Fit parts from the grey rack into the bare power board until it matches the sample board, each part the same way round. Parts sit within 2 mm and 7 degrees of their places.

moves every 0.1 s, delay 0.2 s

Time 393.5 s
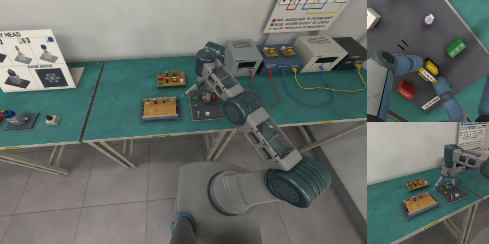C560 R531651380500600499491501600027t500478658i624500638m500524658r377500639e550595319

Rt500502498i494500505m500492496r506500505
Rt500505498i493500506m500492497r506500506
Ri493500505r506500505
Ri493500505r505500504
Ri494500504r503500502
Ri493500504
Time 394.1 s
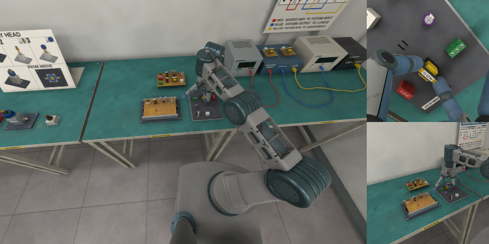C560 R531651380500600499491501600026t500478657i615500645m500523658r384500645e550595319

R500499500r502500501
R499498500i496500503r504500503
R499498500r505500504
R500498500
Rr501500500
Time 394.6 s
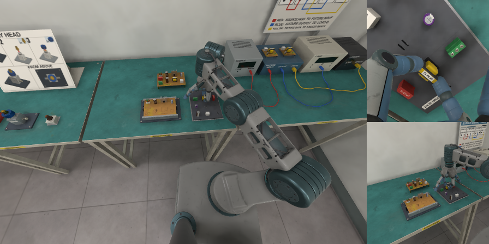C560 R530651380500600499491501600026t500478657i607500650m500523658r388500648e550595320

Rr496500497
Rr497500498
Rr501500501
Rm500492497r501500501
R500499500r498500499
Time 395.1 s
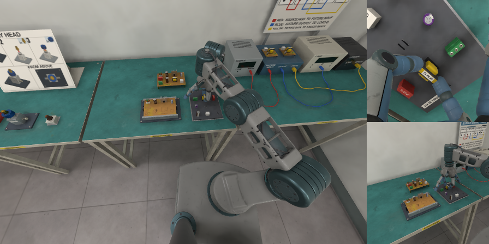C560 R530650380500600499491501600026t500478657i607500651m500523658r388500648e550594319

hold
R500498500
R500497500
R500496500
R500496500
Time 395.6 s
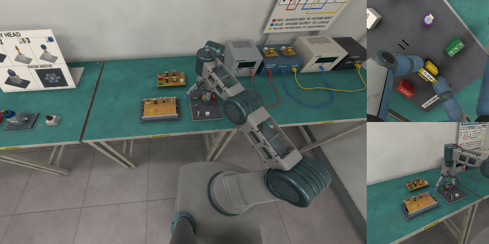C560 R530650380500600499491501600026t500478657i607500651m500523658r387500647e550593319

hold
hold
hold
R500494500
R500488500500501500500
